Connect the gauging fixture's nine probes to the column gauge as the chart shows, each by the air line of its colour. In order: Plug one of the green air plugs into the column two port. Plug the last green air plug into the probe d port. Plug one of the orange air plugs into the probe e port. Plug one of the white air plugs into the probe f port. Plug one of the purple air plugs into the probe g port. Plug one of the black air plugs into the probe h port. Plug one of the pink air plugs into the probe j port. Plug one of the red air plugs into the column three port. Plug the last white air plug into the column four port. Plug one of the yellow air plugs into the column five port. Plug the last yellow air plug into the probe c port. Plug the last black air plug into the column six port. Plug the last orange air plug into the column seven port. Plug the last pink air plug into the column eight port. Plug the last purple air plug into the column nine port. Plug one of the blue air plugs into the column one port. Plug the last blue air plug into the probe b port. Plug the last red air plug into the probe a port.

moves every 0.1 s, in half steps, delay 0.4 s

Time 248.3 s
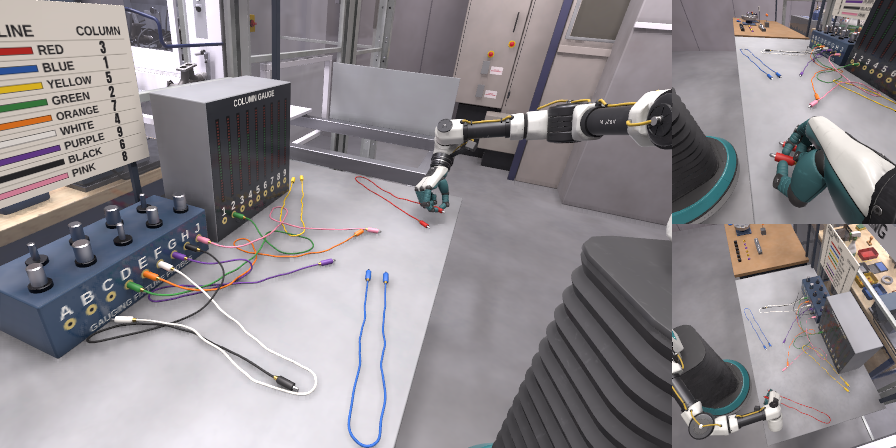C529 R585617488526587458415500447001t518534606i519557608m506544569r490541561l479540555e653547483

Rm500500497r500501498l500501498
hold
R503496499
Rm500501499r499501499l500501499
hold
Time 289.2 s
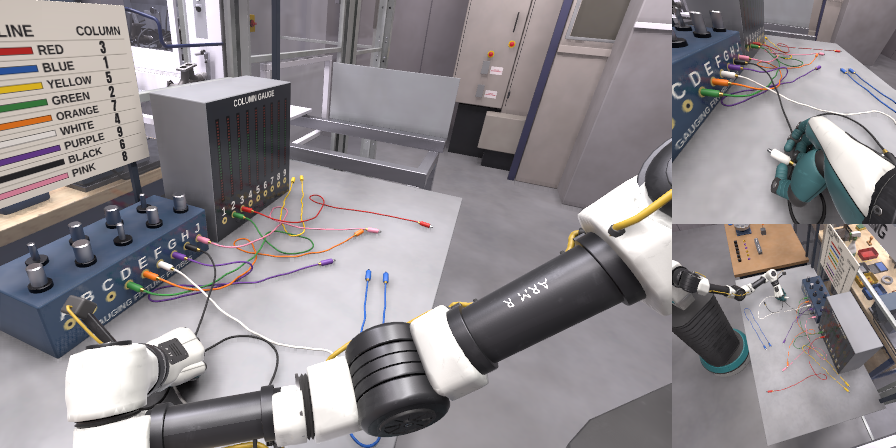C529 R441629350460587530560500580010t517530606i518565607m506544574r490540566l479539560e525585314

R502500496t500502500i501495500
R503498497t500500499i500498499
R503496497t500505497i501493496m500500497r500500497l500500498
R503492497t501511495i502489494
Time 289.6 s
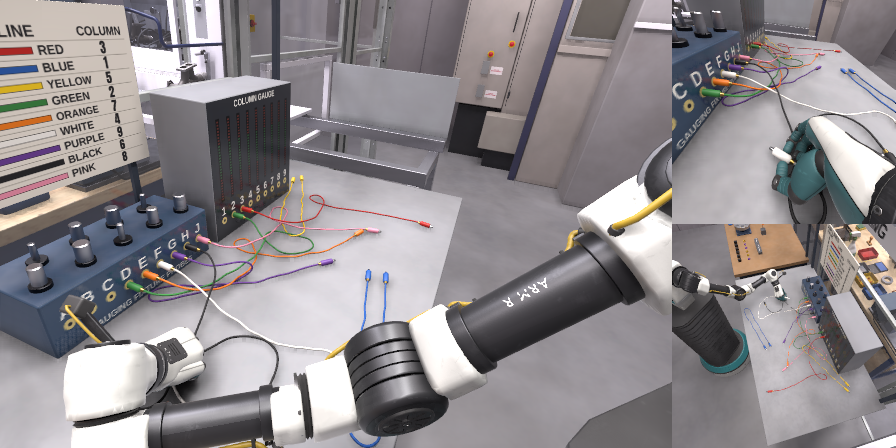C529 R441629350460587530560500580004t518533606i518561608m506544574r490540566l479539560e524584314

R503480497t501509496i502491496m500500497r500500497l501500497
R503462497t501505498i501494498m500500497r500500497l501501497
R504446500i500495498m500500497
R504436500t500504499m500500497r500500497l500500498
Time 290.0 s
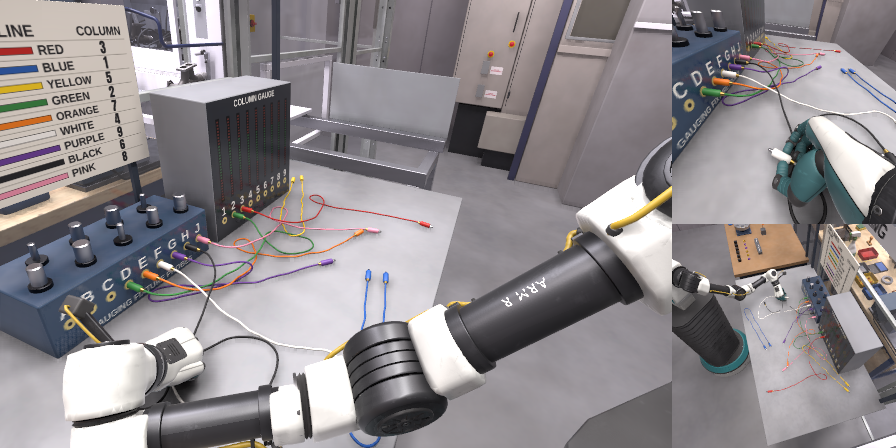C529 R441629350461587530560500580002t518534605i518558607m506543573r490540565l479539559e524584314

R502446501m500500497r500501497l500500498
R500468500m500500497l500500498
Rm500500497r500501497l500501498
hold
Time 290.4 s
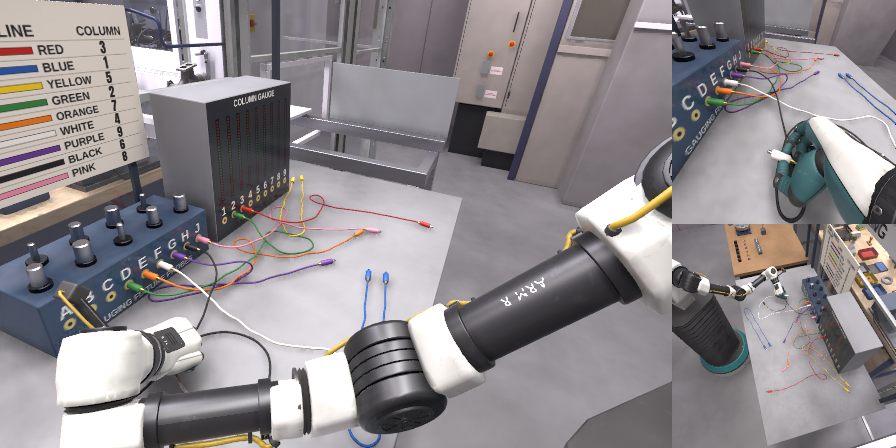C529 R441622350460587530560500580001t518534605i518558608m506543569r490540561l479540556e525585315

Rt501505498m500501498r500501498l500501498
hold
hold
Rm500501499r500501499l500501499
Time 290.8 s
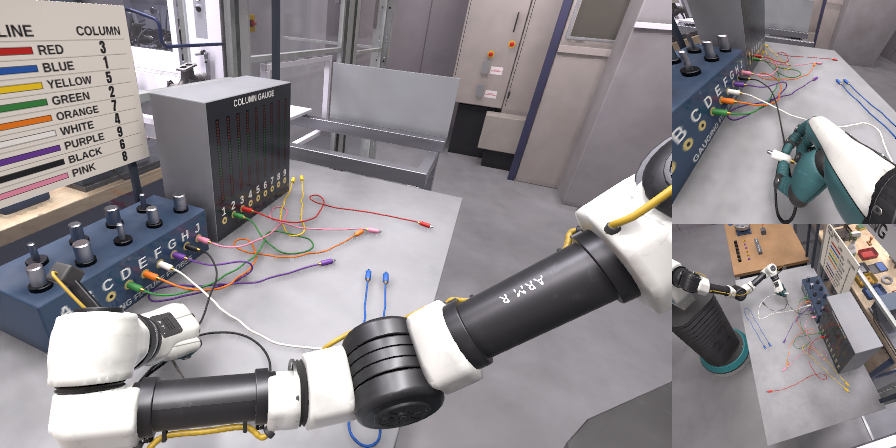C529 R441616350461587530560500580001t517534606i518558608m506543565r490541558l478540553e524584316

hold
hold
hold
hold
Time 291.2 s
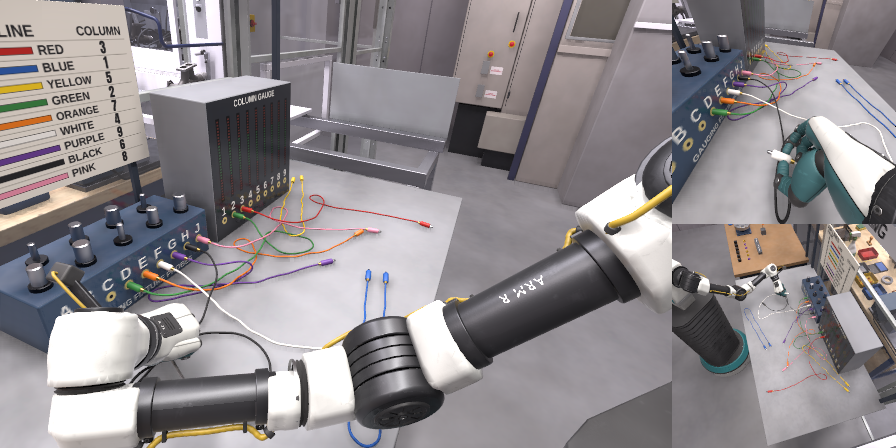C529 R441616350461587530560500580002t517534606i518558608m506544564r490542556l478541551e524584316

hold
hold
hold
hold
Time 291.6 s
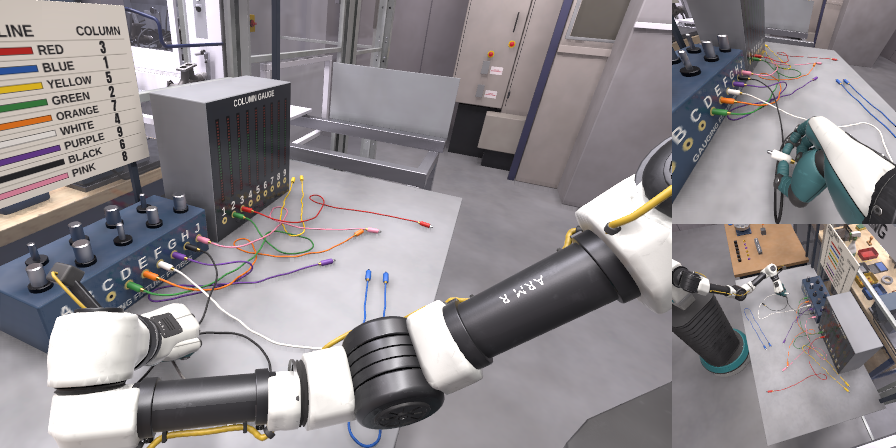C529 R441617350461587530560500580002t517534606i518558608m506545563r490542556l478542551e524584316

hold
hold
hold
hold
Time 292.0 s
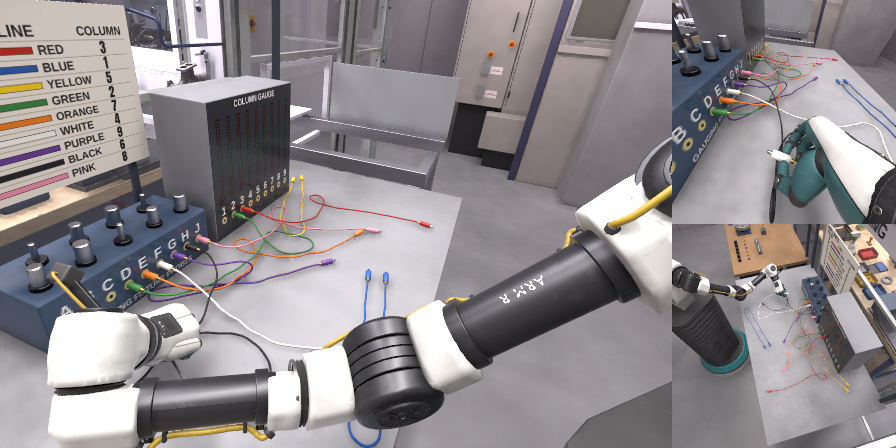C529 R441617350461587530560500580002t517534606i518558608m506545563r490542556l478542551e524584316

hold
hold
hold
hold
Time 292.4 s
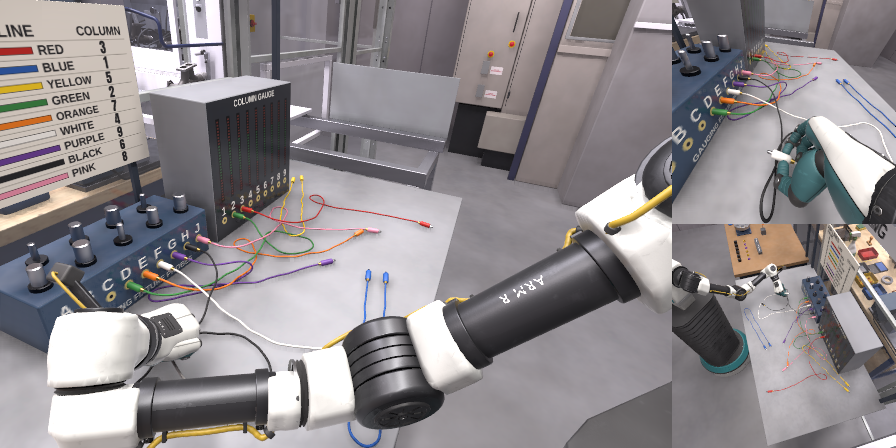C529 R441617350461587530560500580002t517534606i518558608m506545563r490542556l478542551e524584316

hold
hold
hold
hold
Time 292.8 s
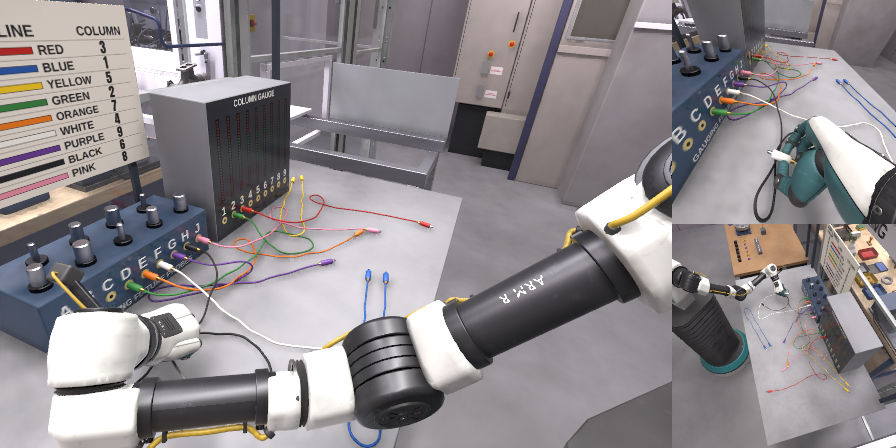C529 R441617350461587530560500580002t517534606i518558608m506545563r490542556l478542551e524584316

hold
hold
hold
hold
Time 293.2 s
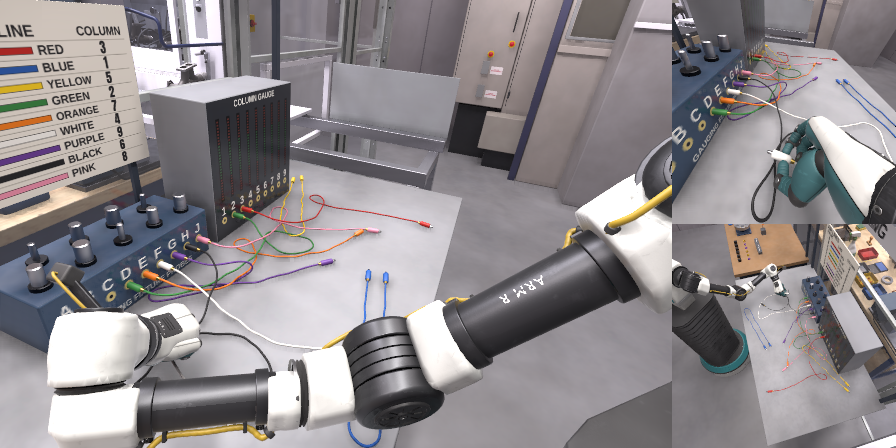C529 R441617350461587530560500580002t517534606i518558608m506545563r490542556l478542551e524584316

R505480519499500502500
R504466543497496501500
R504458575492488503500
R504458597486480503500
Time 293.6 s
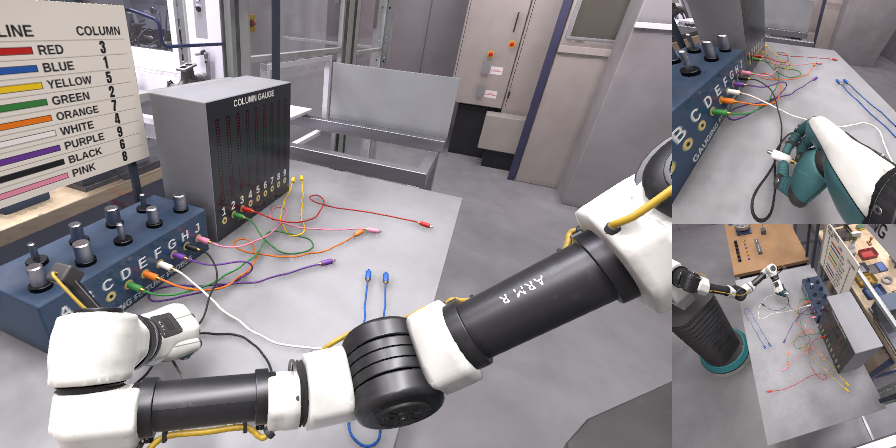C529 R441617350461587530560500580002t517534606i518558608m506545563r490542556l478542551e524584316

R505458608483476504500
R504458606483474504500
R505462588488480502500t502505498i501495498
R504468569493490501500t502506497i501494497
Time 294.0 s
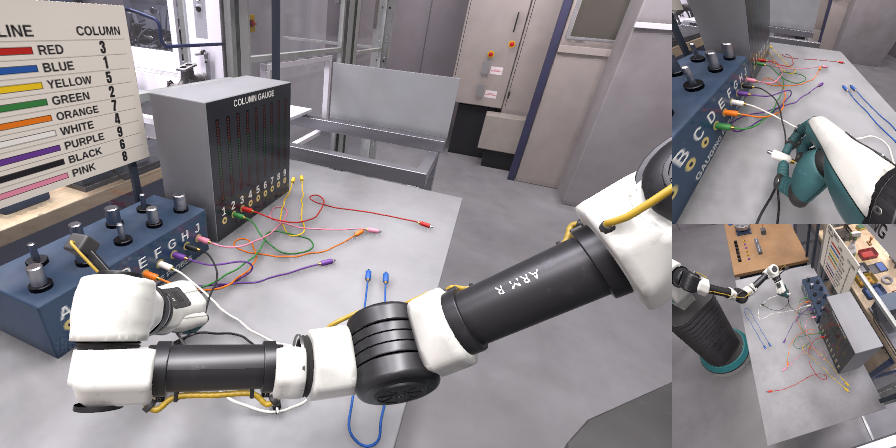C529 R441611360458587525556503583002t517534606i518558608m506545563r490542556l478542551e525584323

R502480538497496501500t502505498i501495498
hold
hold
hold
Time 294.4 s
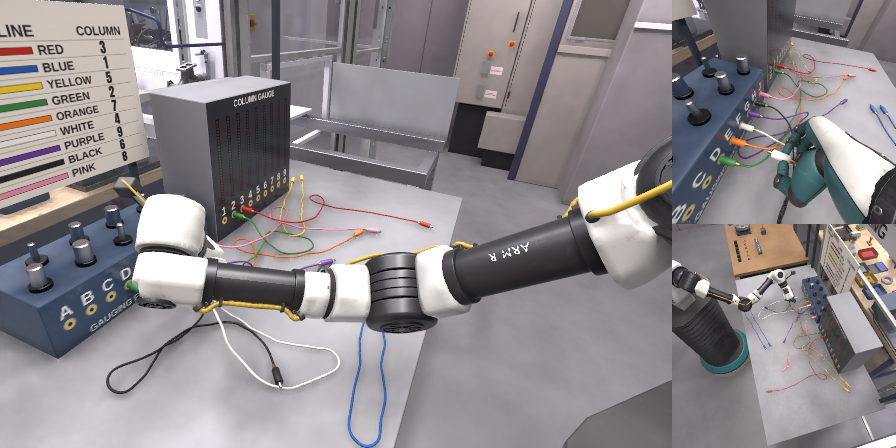C529 R441604379454588510543513589002t517534606i518558608m506545563r490542556l478542551e530580345

B500498498
B500492493
B500482486
B500471478
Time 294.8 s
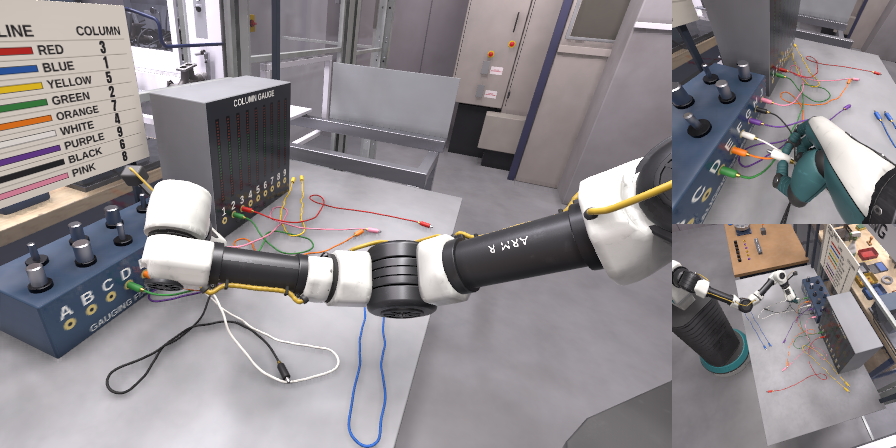C529 R441603382453588509542513590002t518534606i518558608m506545563r490542556l478542551e531578350

B500463471
B499458467
B499456464
R506492496 B499456465
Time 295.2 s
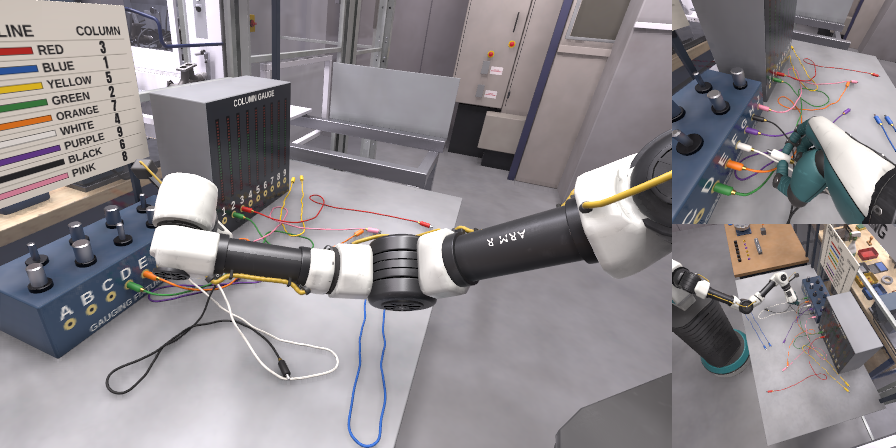C529 R442603391454588510545513589002t518534606i518558608m506545563r490542556l478542551e531578355

B499459467
B499465472
B500472477
B500482485
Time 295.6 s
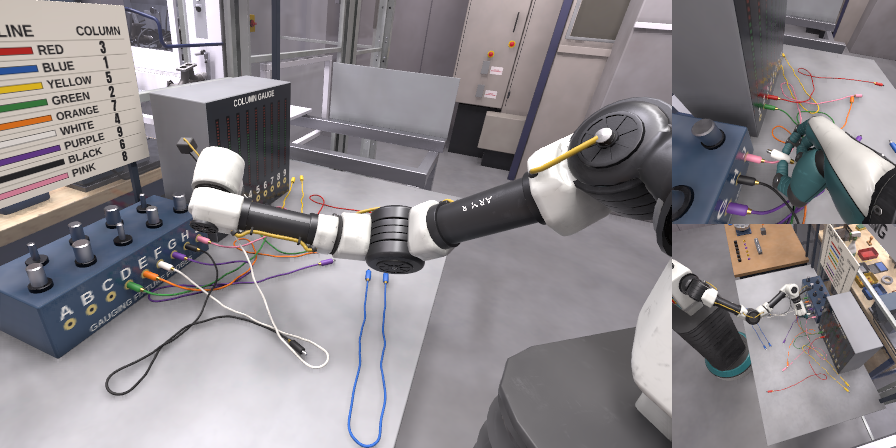C529 R449604424455588514553513584002t518534606i518558608m506545563r490542556l478542551e534578377

hold
hold
hold
hold
